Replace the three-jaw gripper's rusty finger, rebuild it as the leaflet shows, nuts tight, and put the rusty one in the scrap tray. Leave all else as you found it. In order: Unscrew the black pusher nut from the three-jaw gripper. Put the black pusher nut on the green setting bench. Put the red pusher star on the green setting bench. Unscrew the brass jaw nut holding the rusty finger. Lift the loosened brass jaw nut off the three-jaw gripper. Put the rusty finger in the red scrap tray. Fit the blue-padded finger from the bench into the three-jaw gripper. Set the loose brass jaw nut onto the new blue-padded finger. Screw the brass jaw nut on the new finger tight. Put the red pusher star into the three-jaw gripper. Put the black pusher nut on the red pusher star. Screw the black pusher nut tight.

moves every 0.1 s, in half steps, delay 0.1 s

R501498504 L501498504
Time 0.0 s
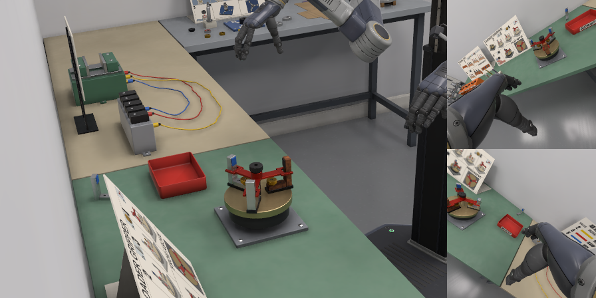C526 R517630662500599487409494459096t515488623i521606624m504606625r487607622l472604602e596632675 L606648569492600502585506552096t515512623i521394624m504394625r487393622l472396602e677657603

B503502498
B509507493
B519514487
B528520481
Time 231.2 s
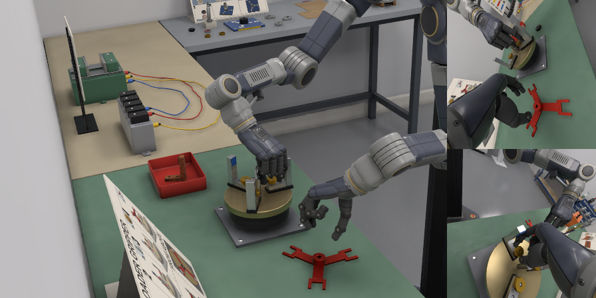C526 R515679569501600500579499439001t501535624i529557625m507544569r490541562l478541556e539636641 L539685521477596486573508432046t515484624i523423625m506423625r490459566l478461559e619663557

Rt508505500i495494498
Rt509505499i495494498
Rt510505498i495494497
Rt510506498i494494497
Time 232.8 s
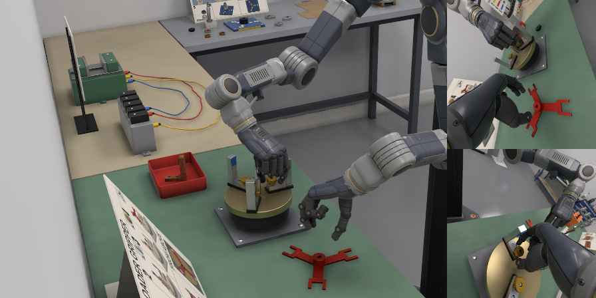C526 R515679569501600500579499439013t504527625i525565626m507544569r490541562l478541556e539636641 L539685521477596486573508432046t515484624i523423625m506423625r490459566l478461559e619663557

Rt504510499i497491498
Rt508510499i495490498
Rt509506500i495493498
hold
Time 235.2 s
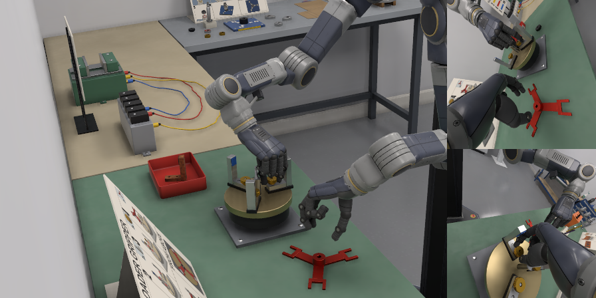C526 R515679569501600500579499439001t501535625i528558625m507544569r490541562l478541556e539636641 L539685521477596486573508432046t515484624i523423625m506423625r490459566l478461559e619663557

Rt510505499i495494497
Rt511505498i494494497
Rt511506498i494494497
Rt511507498i494493497
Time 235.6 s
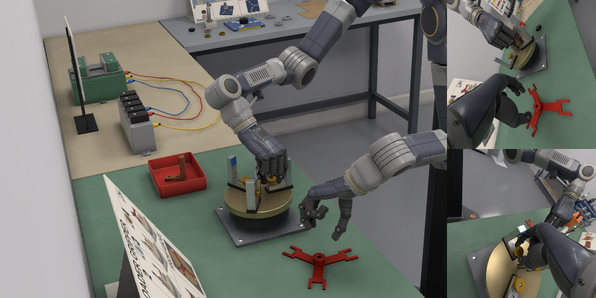C526 R515679569501600500579499439005t504533624i524560626m507544569r490541562l478541556e539636641 L539685521477596486573508432046t515484624i523423625m506423625r490459566l478461559e619663557

Rt511508498i495492497
Rt510509498i496491498
hold
Rt503498500i498502500
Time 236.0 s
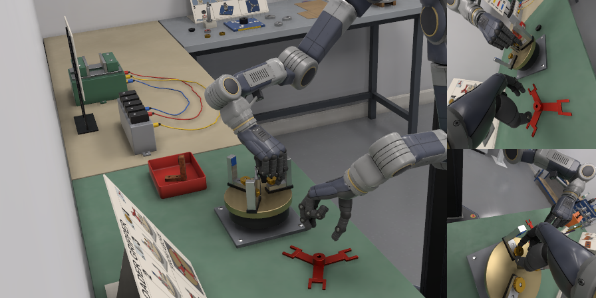C526 R515679569501600500579499439009t511530625i518563625m507544569r490541562l478541556e539636641 L539685521477596486573508432046t515484624i523423625m506423625r490459566l478461559e619663557

Rt502495499i500505499
Rt500496499i502504499
Rt494498500i506502500
Rt488502500i511498500
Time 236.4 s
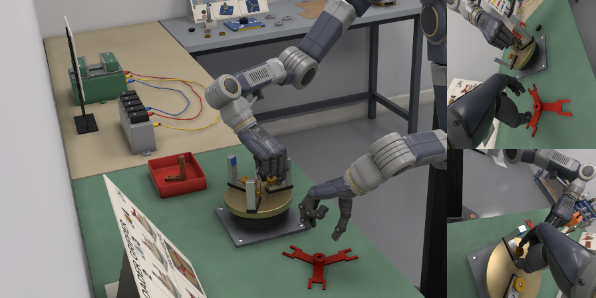C526 R515679569501600500579499439015t515526624i516567625m507544569r490541562l478541556e539636641 L539685521477596486573508432046t515484624i523423625m506423625r490459566l478461559e619663557

Rt486506500i513494500
Rt490508500i509492500
Rt498509500i502492499
Rt505510499i496490498
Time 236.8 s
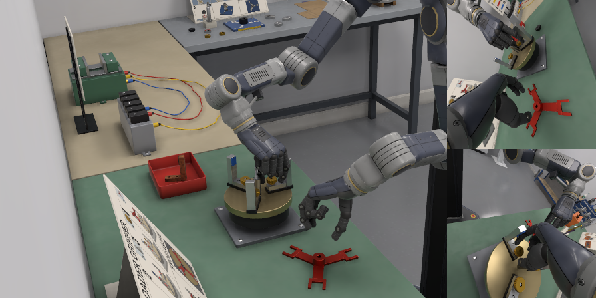C526 R515679569501600500579499439009t500530624i530562625m507544569r490541562l478541556e539636641 L539685521477596486573508432046t515484624i523423625m506423625r490459566l478461559e619663557

Rt508511499i495490498
Rt509506500i496493498
Ri496493498
Rt509505499i495494497
